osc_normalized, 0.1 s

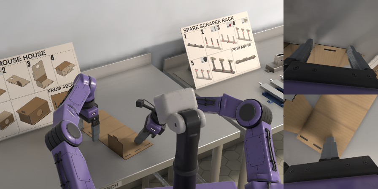R 574 55 820, 15 53 -83, 96 -27 0, 0. L 650 247 822, 0 0 -100, 82 57 0, 94. Base. Camera -858 234 1916, 84 -11 -53, -13 -99 0

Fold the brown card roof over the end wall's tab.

[0.000, 0.000, 0.000, 0.000, 0.000, 0.000, 1.00, -0.001, 0.002, -0.007, 0.000, 0.000, 0.000, -1.00, 0.000, 0.000, 0.000]
